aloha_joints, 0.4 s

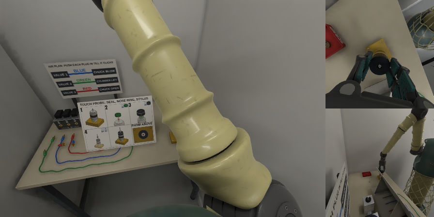R joints 131 -2 -41 127 70 -33 71, 498 -498 127, 1 0 -100, -26 97 0, 48. Torso joints 781. Base. Head -40 40. Camera 116 -54 739, 59 -49 -64, -64 -77 0
[2.295, -0.043, -0.711, 2.217, 1.222, -0.582, 1.233, 0.42, 0.781, 0.000, 0.000, 0.000, -0.690, 0.698]

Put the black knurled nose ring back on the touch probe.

[2.205, -0.135, -0.793, 2.214, 1.320, -0.711, 2.034, 0.34, 0.780, 0.000, 0.000, 0.000, -0.687, 0.697]
